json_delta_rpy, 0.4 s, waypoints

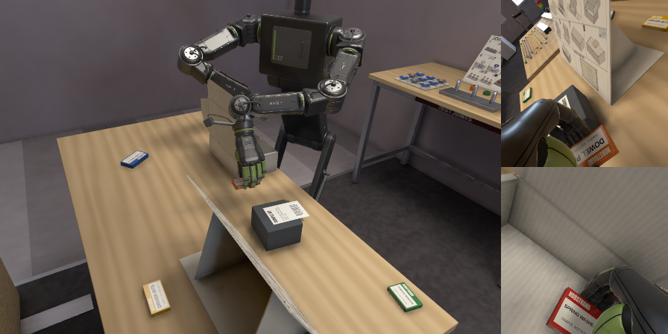R 349 -101 18, 0 1 -100, 87 -49 -1, 50, tips 16 15 124, 21 80 125, 4 80 125, -13 80 121, -28 76 109. L 625 122 117, 0 -1 -100, -63 -78 1, 35, tips 15 -22 124, 21 -72 125, 4 -72 125, -13 -71 121, -28 -69 109. Base. Camera 1387 585 729, -73 -42 -53, -52 85 3

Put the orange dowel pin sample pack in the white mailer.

{"right": {"position": {"x": -0.7, "y": -0.1, "z": 0.2}, "rotation": {"roll": 0.1, "pitch": -0.3, "yaw": 0.6}, "grip": 0.63, "thumb": {"thumb_x": 0.1, "thumb_y": -7.5, "thumb_z": 0.2}, "index": {"index_x": 0.0, "index_y": 6.1, "index_z": 0.2}, "middle": {"middle_x": -0.1, "middle_y": 5.8, "middle_z": 0.3}, "ring": {"ring_x": 0.0, "ring_y": 6.4, "ring_z": 0.1}, "little": {"little_x": 0.0, "little_y": 7.1, "little_z": 0.0}}, "left": {"position": {"x": 0.1, "y": 0.5, "z": 0.1}, "rotation": {"roll": 0.1, "pitch": 0.0, "yaw": 0.0}, "grip": 0.22, "thumb": {"thumb_x": 0.0, "thumb_y": -19.3, "thumb_z": -4.2}, "index": {"index_x": 0.4, "index_y": 10.5, "index_z": -2.3}, "middle": {"middle_x": 0.3, "middle_y": 5.3, "middle_z": -1.4}, "ring": {"ring_x": -0.4, "ring_y": 2.2, "ring_z": -0.4}, "little": {"little_x": 0.2, "little_y": -0.6, "little_z": 0.0}}, "base": {"forward": -0.2, "left": -0.1, "turn_left": 0.0}}
